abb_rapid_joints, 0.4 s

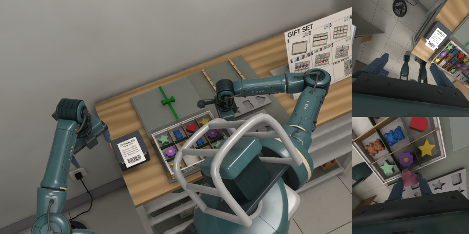R joints 90 76 -96 123 -93 86 -11, 361 -321 943, 0 -1 -100, 85 -53 0, 37. L joints 116 32 -88 83 -70 108 -126, 477 158 1189, 0 0 -100, 0 -100 0, 110. Torso joints 404. Base. Camera -156 323 2147, 46 -36 -81, -69 -72 -7
T_ROB_R: MoveAbsJ [89.9,76.2,-95.6,123.3,-93.4,85.7,-11.0], vmax, fine, tool0;
T_ROB_R: g_MoveTo 37.2;
T_ROB_L: MoveAbsJ [115.7,32.1,-88.0,82.6,-69.7,107.9,-125.8], vmax, fine, tool0;
T_ROB_L: g_MoveTo 110.0;
Set_torso [403.9];
Set_base [0.0,0.0,0.0];

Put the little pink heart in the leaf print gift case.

T_ROB_R: MoveAbsJ [89.8,58.3,-95.8,125.1,-93.6,85.3,33.2], vmax, fine, tool0;
T_ROB_R: g_MoveTo 29.2;
T_ROB_L: MoveAbsJ [115.8,32.1,-88.0,82.4,-69.6,108.0,-125.9], vmax, fine, tool0;
Set_torso [402.5];
